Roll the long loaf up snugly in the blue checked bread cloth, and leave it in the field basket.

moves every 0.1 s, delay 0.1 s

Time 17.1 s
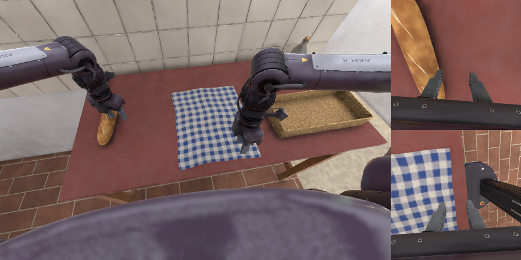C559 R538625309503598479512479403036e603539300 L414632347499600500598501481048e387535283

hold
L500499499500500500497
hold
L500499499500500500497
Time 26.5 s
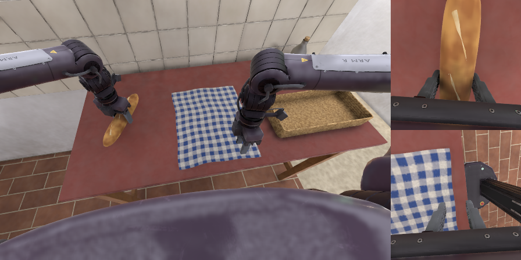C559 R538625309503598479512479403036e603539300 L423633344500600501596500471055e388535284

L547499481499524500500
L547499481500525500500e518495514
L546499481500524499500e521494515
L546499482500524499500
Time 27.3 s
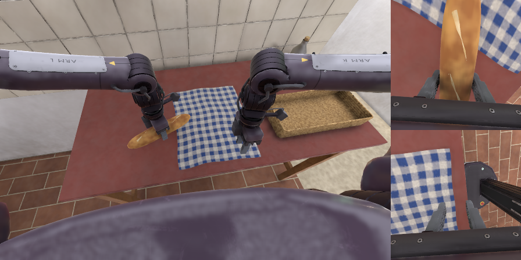C559 R538625309503598479512479403036e603539300 L464633328500600500549500413054e404532296

L543504483500523499500e535499514
L538503484500520499500e531500511
L527502488500514499500
L516502493500509499500
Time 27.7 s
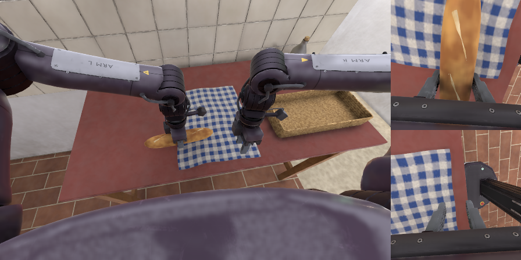C559 R537625309503598479512479403036e602539300 L482635321500600500518500402054e418532302

L507501496500504500500
L501499498500501500500
hold
L499499499
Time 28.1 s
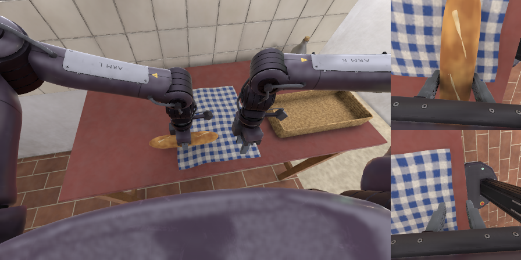C559 R537625309503598479512479403036e602539300 L486636320500600500512500401054e422532303

hold
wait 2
L498499499
hold
hold
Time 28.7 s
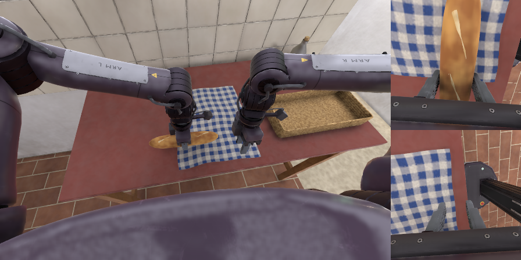C559 R538625309503598479512479403036e602539300 L485636320500600500512500401054e422532303

hold
B502497500
B507487501
B514474503
B521463505
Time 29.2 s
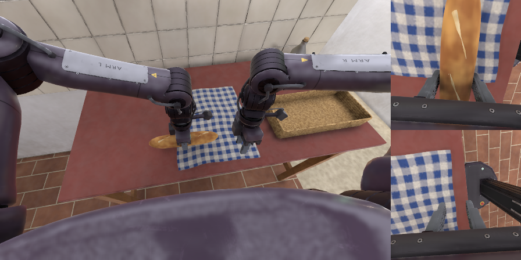C559 R538624309503598480512479403036e604539301 L486636321501600500512500401054e423533304

B526455505
B527451505
B526452505
B524458505
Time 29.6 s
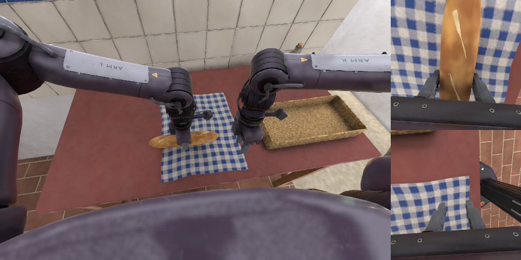C559 R538625309503598479512479403036e602539300 L485636321500600499512499401054e422533303

B519467504
B512479502
B504492501
hold
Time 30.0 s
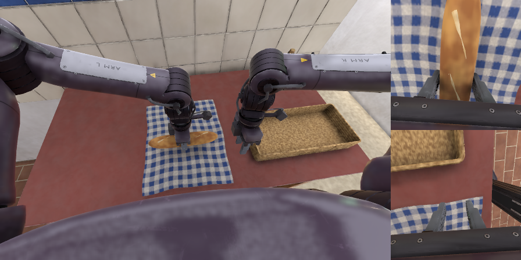C559 R536625308502598479512479403036e600539299 L484636320500600500513500401054e419532302

hold
hold
hold
hold
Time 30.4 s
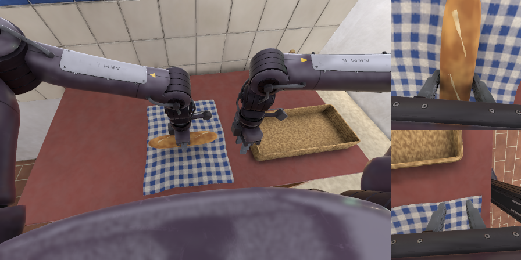C559 R538624309503598480512479403036e603539301 L485636321500600500513500401054e422532304

hold
hold
hold
hold
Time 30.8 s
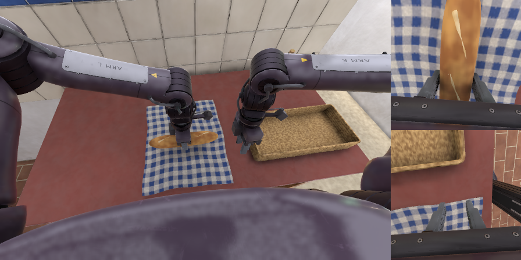C559 R537625309502598479512479403036e602539300 L485636320500600500512500401054e421532303

L500505499
L501512500
L501517500
L500519500
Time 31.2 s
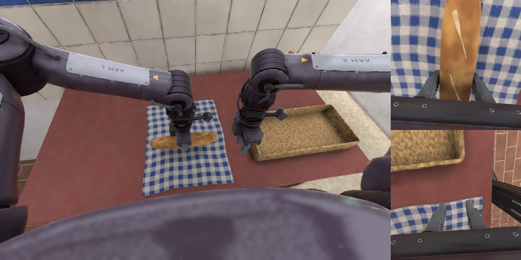C559 R538625309503598479512479403036e602539300 L486639321500600500513500401054e423534304

L499516499
L499511498
L499506498
L499501499
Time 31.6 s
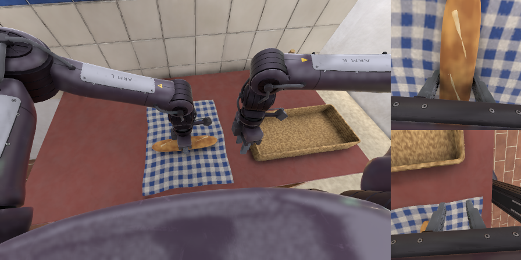C559 R538625309503598479512479403036e602539300 L486646321500600500512500401055e424539305

hold
hold
L499498499500500500527
L499497499
hold
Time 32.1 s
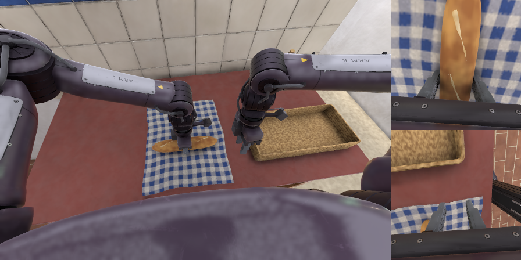C559 R538625309503598479512479403036e602539300 L486647321500600500512500401055e424539305

L500497499
R498500497 L500495499
R496501495e496496503 L499490499
R494503492501500500500e495492503 L499479499
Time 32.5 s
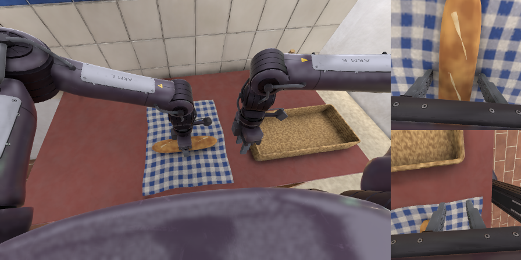C559 R537625308503598479512479403036e602539300 L486645321500600500512500401082e424539305

R491505489e493491505 L498470497
R488507485501500500500e491490507 L493469488499500500500
R485509483502500500500e486491510 L488474478498500500500
R483510480502500500500e483494512 L483484467497500500500
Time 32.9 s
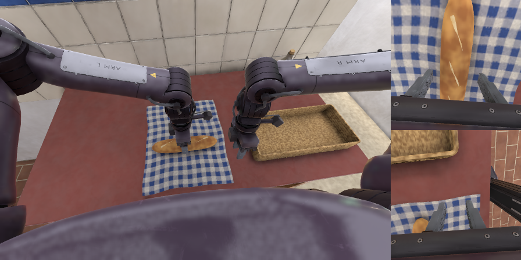C559 R534628304502598480512480403036e599535302 L484634319500600499512499401082e420532302

R482511478502500500500e483499513 L479495460497500499500
R482512478502500501500e482505513 L477502457496500499500e475501489
R482511478 L477506457496500500500e476502490
R483510480501500501500 L478509458496500500500e478507491
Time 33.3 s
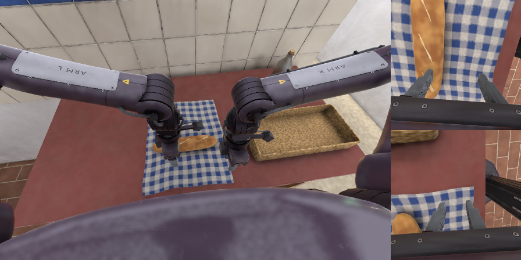C559 R527633295502599483512483402036e592534308 L476631303501600495512494401082e409530298

R485510481502500500500 L479513459495500500500e480510492
R487508485 L481514463496500500500
R490506488501500500500 L483513468497501500500
R494504492 L488508477498501499500
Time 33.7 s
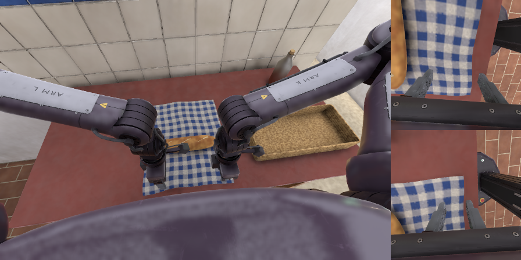C559 R520637287502599485512485402036e583538314 L467636285501599489513489401082e401533294

R497502494 L494504486498500499500
L498502493
hold
hold
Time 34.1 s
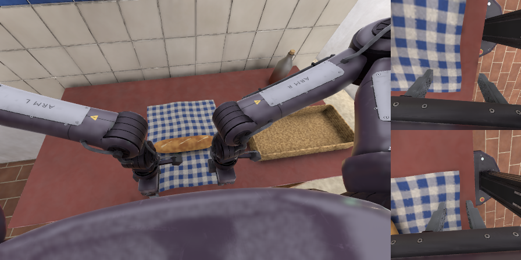C559 R518639285502599486512486402036e580539315 L464639279502599486512486402082e397536292

hold
R500500499
hold
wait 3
L500500500500500501460
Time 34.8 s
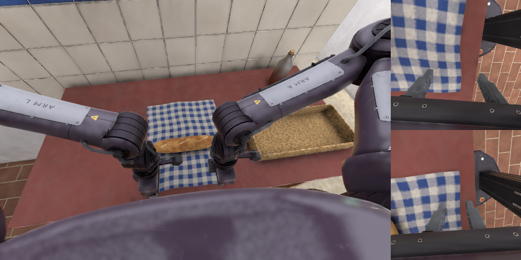C559 R518639285502599486512486402036e580539315 L464639279502599486512486402082e397536292

L500500500500500501460
L501500499500500500460
hold
L500499499
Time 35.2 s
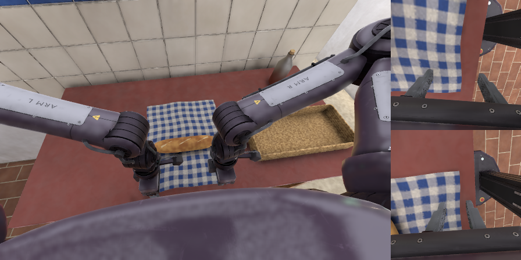C559 R518639285502599486512486402036e580539315 L464639279502599486512486402074e398536293

L500499499501500500470
hold
L500500499500500500500
hold
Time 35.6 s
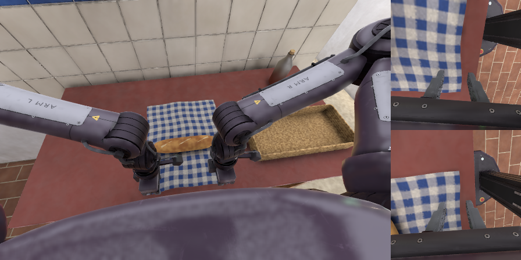C559 R518639285502599486512486402036e580539315 L464639279502599487512486402042e398536293

hold
hold
hold
R500501499502500501500 L500501498501500500500
R500504499504500501500 L500504498503500500500
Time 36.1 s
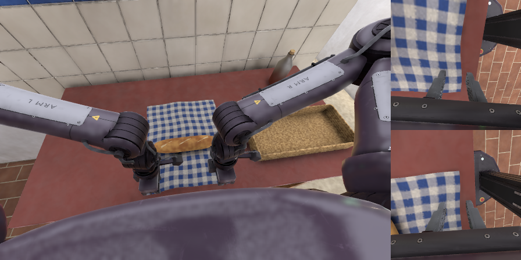C559 R518639285502599486512486402036e580539315 L464639279502599486512486402036e398536293

R500508499506499501500 L500508497506500501500
R499512499508499501500 L500512497508499501500
R499513499507500501500 L500513497508499501500
R499511499505500500500 L500511498505500501500
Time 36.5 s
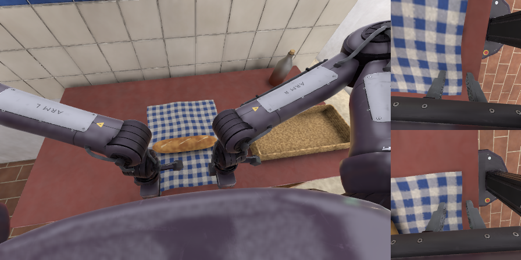C559 R518642285501600495513495401036e577541316 L464642278501600494513494401036e400539295

R500510500503500500500 L499510498503500500500
R500509499 L500509499
R500506499501500500500 L500506499501500500500
R500502499
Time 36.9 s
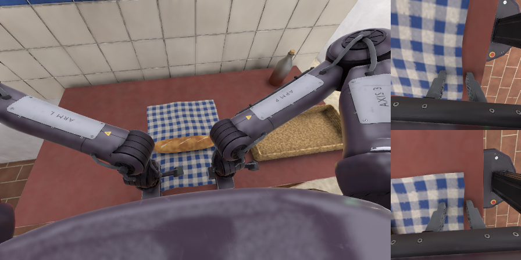C559 R518647285500600499513499401036e575545318 L463647278501600500513500401036e401542296

L500502499
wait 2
R500501499499500500464 L500502499499500500464
hold
L500501499
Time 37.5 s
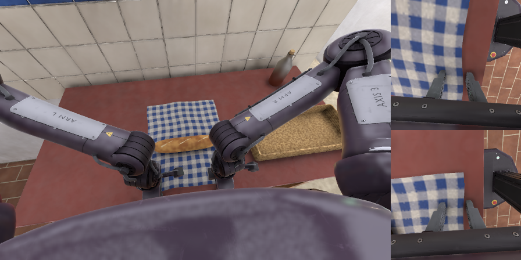C559 R518647285500600500513500401036e574545318 L463647278500600501513501401036e402543297

hold
hold
hold
R501501498500500500500
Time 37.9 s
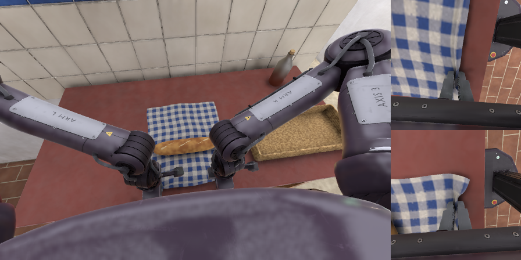C559 R518647285500600500513500401003e575545318 L464647278500600500513500401003e402542296

hold
hold
hold
R500496502499500500500 L499496502499500500500e498493498
R499490505497500500500 L499489506497500500500
